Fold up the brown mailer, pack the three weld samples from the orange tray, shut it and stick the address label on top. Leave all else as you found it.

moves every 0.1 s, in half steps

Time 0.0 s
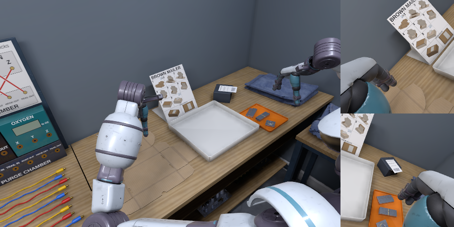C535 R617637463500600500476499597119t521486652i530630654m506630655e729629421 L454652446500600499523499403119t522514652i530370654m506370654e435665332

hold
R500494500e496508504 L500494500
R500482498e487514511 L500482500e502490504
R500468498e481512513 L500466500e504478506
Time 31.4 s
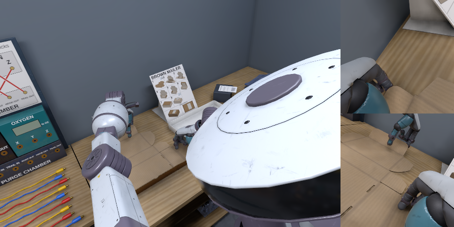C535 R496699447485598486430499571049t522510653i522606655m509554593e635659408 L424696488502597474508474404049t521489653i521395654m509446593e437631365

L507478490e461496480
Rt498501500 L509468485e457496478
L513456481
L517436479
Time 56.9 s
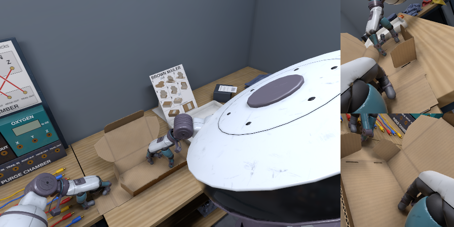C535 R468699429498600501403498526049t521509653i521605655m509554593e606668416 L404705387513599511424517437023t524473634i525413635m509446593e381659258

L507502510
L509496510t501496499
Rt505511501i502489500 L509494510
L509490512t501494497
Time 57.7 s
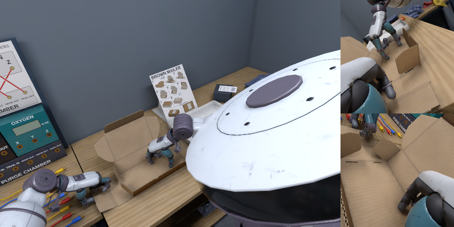C535 R468699429499600501403499526049t521509654i521604655m509554593e606667417 L406700388513598512424517437025t524475634i525413635m509446593e380657259

Rt505513500i502490500 L519482515t501490496
Ri502490500 L521484517t501490496
L523484521t501490497
Ri502490500 L527488524504500492500t501491497
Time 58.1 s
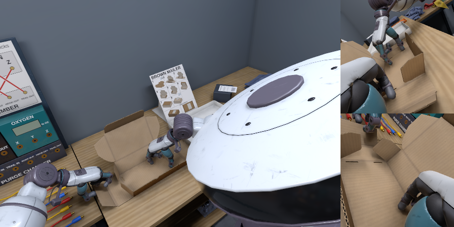C535 R468699429499600501403499526049t521510654i521605655m509554593e606667417 L408695390513598512424517437021t524471631i525413635m509446593e380656260

L529494524509500485500
L532502526513500481500t501494500
L530504526515500479500t501498502
L519508519509500485500t501501504
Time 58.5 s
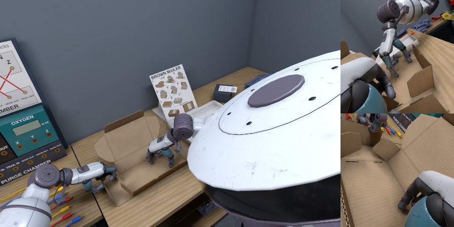C535 R468699429499600500403499526049t522511653i522606654m509554593e606667417 L415691395525595521427532440012t524461627i525413635m509446593e382661261

L507512512504500494500t501505506
Lt501508507
L500514506500500498500t501510508
Lt501512508
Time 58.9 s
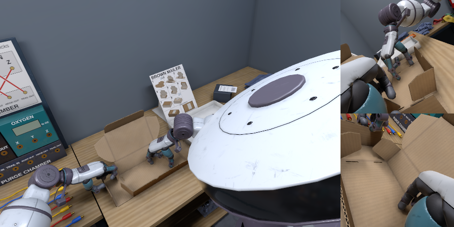C535 R468699429499600500403499526049t522511653i522606654m509554593e606667417 L415690395526594522427534440013t524463630i525413635m509446593e382662261

Lt500509504i500499501
Ri501488500 Lt500511509i498494509
Rt505511499 Lt501522519i496479518
Lt499538523i497466516
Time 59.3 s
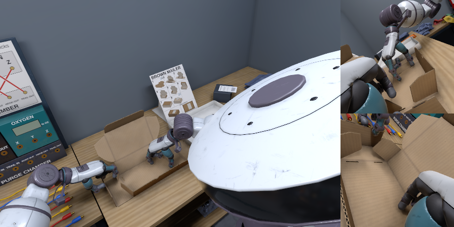C535 R468699429499600501403499526049t521511653i521606654m509554593e606667417 L415689395526594522427534440018t525463634i523403646m509446593e382661261

Lt496547519i499471508
Lt495552512i500481500
Rt505509501i502487501 Lt493557505
Lt495564499i500497499
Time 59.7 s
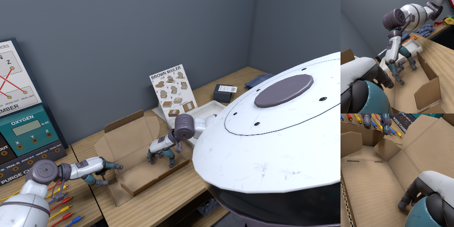C535 R469699428498600501403498526046t521513653i521607655m509554593e606668416 L416684395526594522428534440028t526456653i521371653m509446593e382659262

Rt505507501i502486501 Lt495573493
Rt505506501i502486500 Lt495584485
R491510511498500498500t505506501 L491512511t495577487i500510502
Rt505506501 L499500518t497517494i500521501
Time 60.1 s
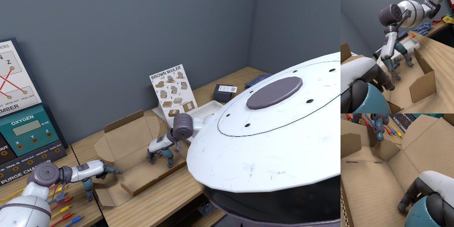C535 R467698429499600500403499526039t525517654i522599655m509554593e606668417 L415685396526594521428533440097t521530645i521381656m509446593e382661262

R498512506t502502500 L493466512t499471508
Rt497495500i500498500 Lt500466508
Rt496493500i499500500 Lt499475505
Rt496492500i500502500 Lt502487502
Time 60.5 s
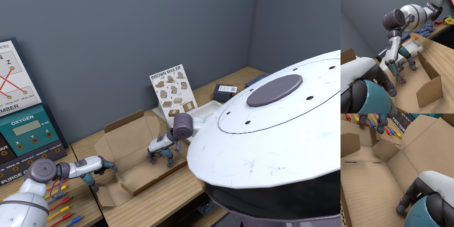C535 R468698429498600500403498526040t523514654i523596655m509554593e606668417 L415683396526594522428534440055t519495656i521395655m509446593e381660262

Rt497493499i500504500 Lt502494499
Rt497494499i499506500 Lt502496498
Rt498497499i498509500 Lt500497499
Rt500501500i498511500
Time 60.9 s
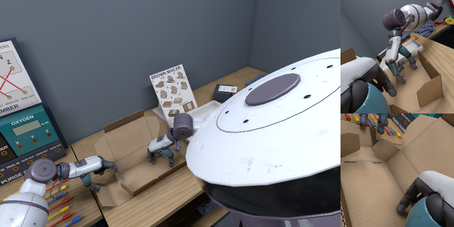C535 R468698429498600500403498526047t520508653i522598655m509554593e606668417 L415684396526594522428534440049t522490653i521395655m509446593e381660262

Ri498511499 L498504496500500498500t500504500i500495500
R500506500i499510499 L491504480502506496500t500508500i500492500
R500502500i499508499 L486504469504510494500t500511500i500490500
R500498500i500503500 L491504476t500511500i500490500
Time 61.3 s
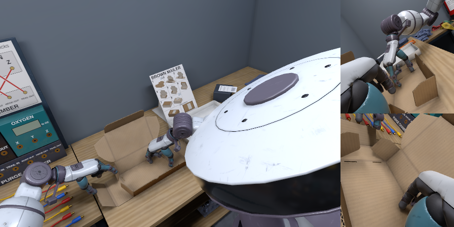C535 R468699430499600500403499526051t521510653i521609654m509554593e606667417 L413684392530593523426537444063t521499654i521385655m509446593e382660259

R502494498t501501500i501498501 Lt500511500i500489500
R504494498i501496501 Lt500511499i500490499
R508498498 Lt500509498i500491498
R508502496
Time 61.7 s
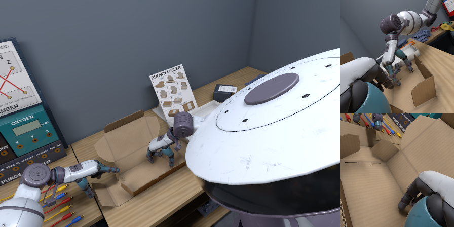C535 R469697429499600500403499526049t522510653i522606655m509554593e606667417 L413684392530593523426537444083t521512652i521372653m509446593e382660258

R508508496500502498500 Lt500503499
R504520498
R502530498
R502534498500500500500
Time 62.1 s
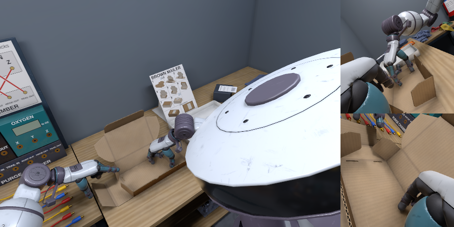C535 R469699429498600501404498527049t521510653i521605654m509554593e608667416 L413683392530593523426537444086t521514652i521371653m509446593e382660258

R504544500
R502550500
R502554502t500500501
hold
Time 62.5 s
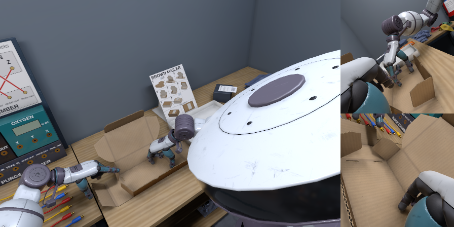C535 R469699428498600501404498527049t521510653i520605654m509554593e607668416 L414683391530593523426537444086t521514652i521371653m509446593e382660258

hold
R504556502
Rt501501501i502501501
Ri502502501 L496504508
L494506508
Rt502500500
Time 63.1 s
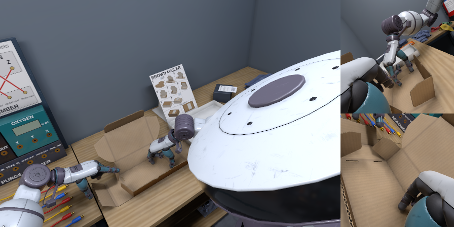C535 R469699428499600501404498527048t521511653i521605654m509554593e607668416 L414684391530593523426537444086t521514652i521371653m509446593e382660259

hold
Ri502502501
hold
R502554502 L497508510
R502552502i502502501 L495514512500502498500
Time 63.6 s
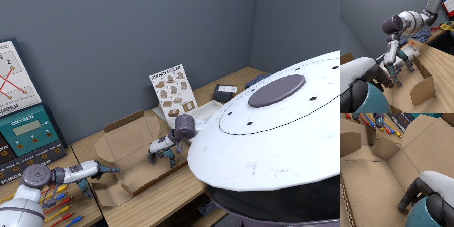C535 R469699429498600501404498527049t521510653i521605655m509554593e607668416 L413684391530593523426537444086t521514652i521371653m509446593e382660259

R502550502 L491528511502502494500
R502548500 L486542505505500490500e511520489
R502548500i502503500 L498546508507500488500e516526491
Rt502501501 L515538517507500490500e516528501
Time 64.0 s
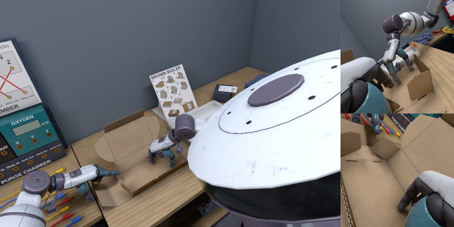C535 R469699429498600501404498527049t521510653i521605655m509554593e608668416 L413690392535590526428544446086t521514652i521371653m509446593e384664258

L532528526e515526513
L536522532502500498500e511518521
L538514534
L538508532
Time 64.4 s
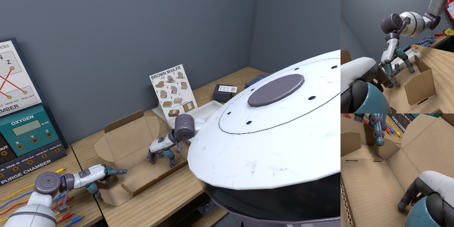C535 R470699429499600501404498527048t522511653i522605655m509554593e607668416 L420694397538588528429547447087t521515651i521371653m509446593e387668262

L536508530
Ri502503501 L534504530
L530496526t501497501
Rt501500501 L523484521t501492503
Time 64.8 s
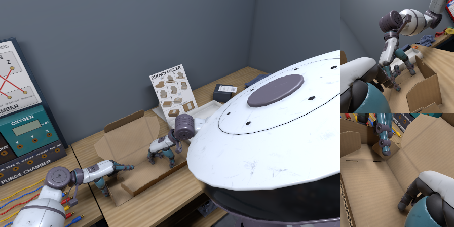C535 R469699429498600502404498527049t521510653i522604655m509554593e607668416 L427693402537589528429546447096t521524648i521371653m509446593e388670267

L523474521t501486505
Rt501501500 L525470523t501482506
Ri502505500 L529470524t501478508
L532474526t501474509e499496522
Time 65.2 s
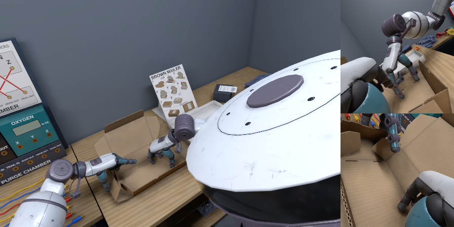C535 R469699429498600502404498528049t521510653i521604655m509554593e608668416 L430686404536589527428545447100t521528646i521371653m509446593e387668270

Rt502501500 L538482530t502471509e503500524
Ri502505500 L540490534t502468510
L540498534t503465511
L538512530t503464510
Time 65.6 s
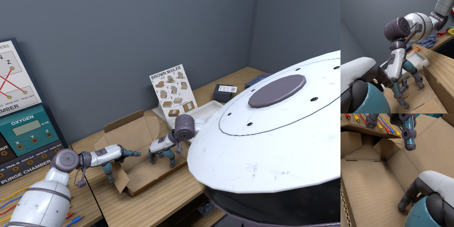C535 R470699428499600502404498528048t521511653i521606654m509554593e608668416 L436679408533591526428542446095t521523648i521371653m509446593e385664276

L527522524
Lt503477505
Rt502499501 Lt502493501
L500508506t501499500
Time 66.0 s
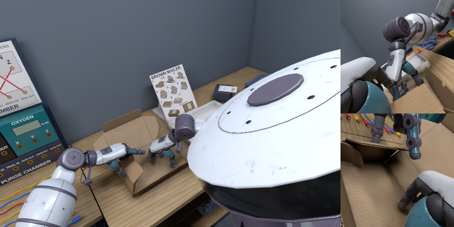C535 R470699429498600501404498527049t522511653i522606654m509554593e608668416 L439680411536589527428545447067t523495656i521371653m509446593e387667277

Ri501504500 Lt499502499i500501500
L492510502t499511498i500504501
Rt502499500 L482514495t499511498i500507502
L467520484t499509498i500509501
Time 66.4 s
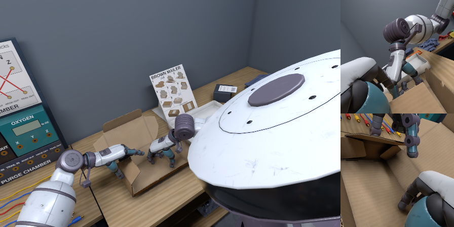C535 R470699429499600501404499527048t522511653i522606654m509554593e607668416 L438681410537589528429547447076t522506654i521375654m509446593e387668276

L455522477t500504499i500510501
Rt501499501 L448522473i500510500
L446524471i500510500e492492462
Ri500504501 L446510471494500504500i500510500
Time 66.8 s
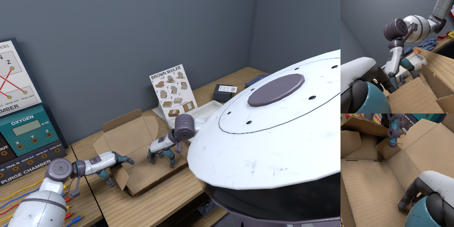C535 R470699429499600501404499527049t522511653i522606654m509554593e607668416 L429684403538588529429547448073t521510653i521388655m509446593e386667268

L448492473489500513500i500510500
Ri501504501 L455466479485500519500i500511500
L463448482483500521500i500511500
L465438482485500519500t500492502i500504500m500500499
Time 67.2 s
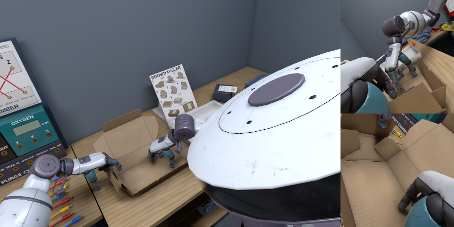C535 R469699429499600501404498527048t521511654i521605655m509554593e607668416 L420678396527594521425534444066t521510653i521402655m509446593e381658265

Rt502499500 L461438480485500519500t500498500m500500499
L461454478487500515500t500497500i500502500m500500499e478450497
L463476478t500497499i500503500m500500501e483464489
Ri502505500 L471494486496500502500t500493500m500500501
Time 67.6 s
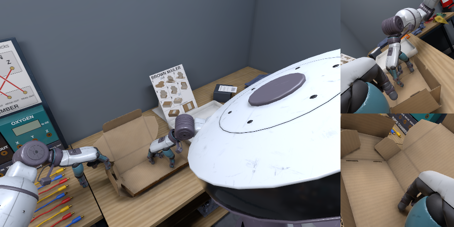C535 R470699429498600501404498527048t521511653i521605655m509554593e607668416 L413668391517598513422522441061t522506654i521404655m509446592e376648264

L482502495t500491500
L488506503t500490500
L492508502t500490500
L492506502t500490500
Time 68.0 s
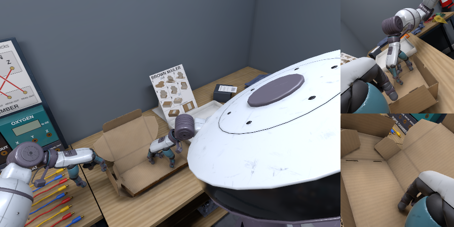C535 R470699429499600501404498527049t522511653i522605655m509554593e607668416 L410668389517598513422521441047t522493654i521405655m509446593e376647262

L492506502t500489500
Lt500489500
L496506504t500495499i501507499m500500499
Lt501483497i503520496m500500496
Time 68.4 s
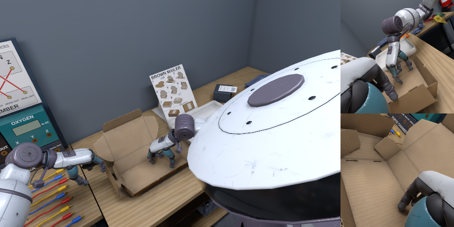C535 R470699429499600501404498527049t522511653i522605655m509554593e607668416 L409668388517598513422521441035t522481653i522407655m509446593e376647262

Ri501505500 Lt499500500i500499500m499500500
Lt500500501m500500501
hold
Ri501505501 L496506506t500501500
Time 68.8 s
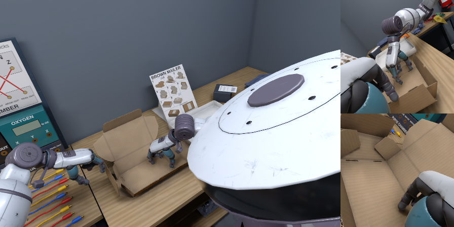C535 R470699429499600501404498527049t521511653i521605654m509554593e607668416 L409668388517598513422521441032t522478654i522407655m508446592e376647262

Rt501498500
L496506504
hold
hold
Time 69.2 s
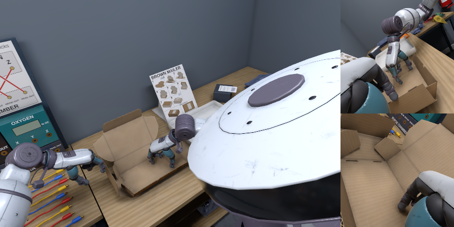C535 R470699429498600501404498527049t521510653i521605655m509554593e608668416 L409668388517598513422521441032t522478653i522406655m509446592e376647262

Ri501506500 L496506506
R502542500 L500506508498500502500
R504524502 L511506513498498506500
R506500504t501498501 L523504521501494510500
R506466506 L538500526503490516500
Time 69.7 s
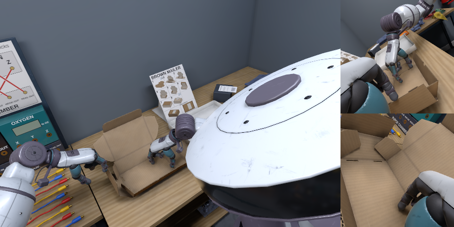C535 R470698429499600501404499527051t522510653i522608655m509554593e608667416 L411669390513598513422518440032t522478653i522406655m509446592e376647263

R506438506498502498500i500502499 L550498527503490520500
R510436499496508500500t499501500i499497500e503472514 L554500525501488522500
R514458495494516502500i499495500e512482505 L554502525501488522500
R514478493490522505500t499502500 L552500527503488522500
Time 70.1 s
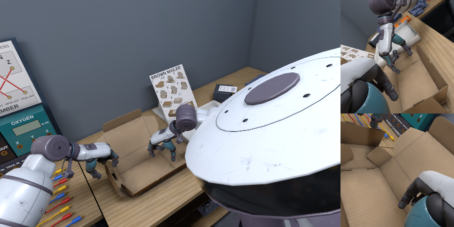C535 R472687429498600498405499533051t521509654i521608655m509554593e609663418 L421668396497599514426507433032t521478653i522406655m509446592e376646269

R516490491488524507500 L556508531503490520500
R516492491488526507500 L564522540503494514500
R516492491490526507500 L573538548
R516494491488526507500 L579548552e526530567
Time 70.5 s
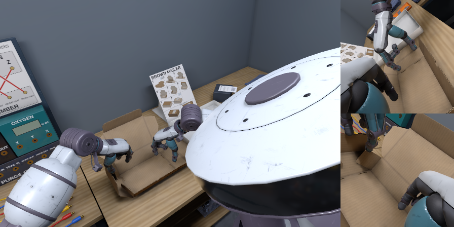C535 R475684427492599491413498550049t521510654i521606655m509554593e613664416 L433672404486598514429500430032t521478653i522406655m509446592e379648281

R516492491488528509500 L575556550
R515492489488528507500 L560572541
R515490489490526507500 L546586529
R515492487490526507500 L533592520
